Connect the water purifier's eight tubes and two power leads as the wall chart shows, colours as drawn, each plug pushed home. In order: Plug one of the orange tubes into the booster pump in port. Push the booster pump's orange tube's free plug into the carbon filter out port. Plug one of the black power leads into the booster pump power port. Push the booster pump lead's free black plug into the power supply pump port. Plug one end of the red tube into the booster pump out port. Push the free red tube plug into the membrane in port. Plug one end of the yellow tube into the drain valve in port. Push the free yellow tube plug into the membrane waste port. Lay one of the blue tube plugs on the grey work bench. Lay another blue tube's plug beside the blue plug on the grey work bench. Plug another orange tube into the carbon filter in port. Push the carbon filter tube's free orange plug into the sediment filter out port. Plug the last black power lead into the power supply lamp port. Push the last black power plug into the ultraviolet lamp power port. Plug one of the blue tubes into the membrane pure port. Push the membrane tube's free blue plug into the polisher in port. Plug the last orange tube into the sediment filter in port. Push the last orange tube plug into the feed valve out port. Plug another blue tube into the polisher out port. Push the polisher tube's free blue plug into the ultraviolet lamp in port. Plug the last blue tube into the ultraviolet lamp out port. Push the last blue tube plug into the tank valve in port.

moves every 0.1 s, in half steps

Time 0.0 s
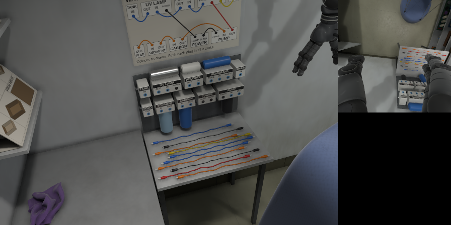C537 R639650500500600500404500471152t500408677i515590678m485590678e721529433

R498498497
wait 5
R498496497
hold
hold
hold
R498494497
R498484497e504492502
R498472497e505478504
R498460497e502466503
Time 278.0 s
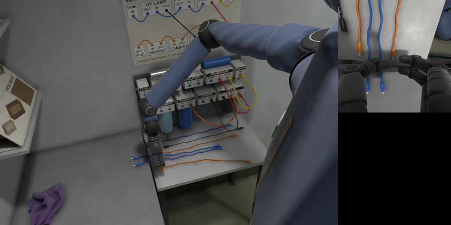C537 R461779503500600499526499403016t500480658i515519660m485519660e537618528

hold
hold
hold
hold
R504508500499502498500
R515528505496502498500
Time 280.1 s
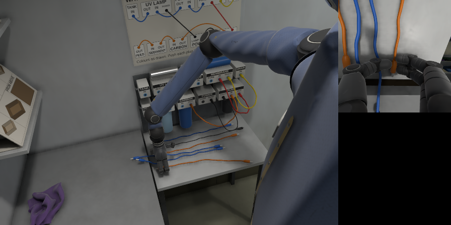C537 R465794505501600495524495403008t500482658i515511660m485515660e538628525

Ri500495500
R501502497i500494500
Rt500504499i500497498m500497499
Rt500509496i500494495m500492496
Rt500515493i500490493m500488494
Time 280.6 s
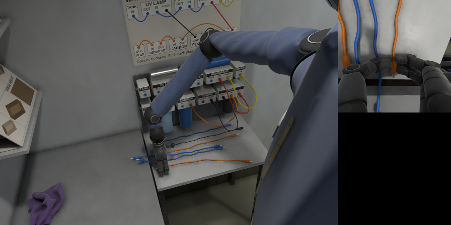C537 R465794505501600495523495403005t500483657i515508660m485514660e538629525

R502502496t500515492i500488492m500488493
Rt500514493i500488493
Rm500488494
hold
hold
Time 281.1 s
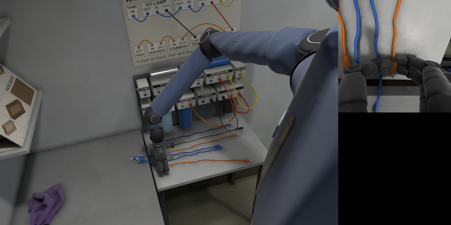C537 R465795505501600495523495403003t500485656i515508660m485513660e538629525

hold
hold
R502498496
R500480496
R497454495500502500500
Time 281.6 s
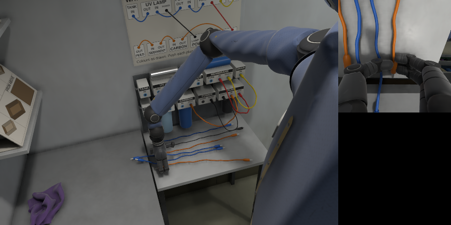C537 R465793505501600495524495403003t500485656i515508660m485514660e538628526

R492426486500504500500
R486404478501504497500e504450514
R483390473501506497500e498442513
R479382470501508497500e500440512
R481380469501508497500e499442510
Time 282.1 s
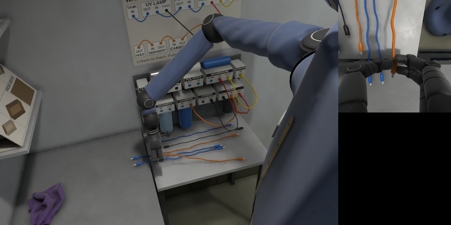C537 R461765499501600496518496402003t500486656i515508661m485514660e541614530

R480382468502508496500e494446506
R481380465502508496500e493446504
R480380463502508496500e486444500
R479380466502508496500e485444498
R475380471502510496500e483448496
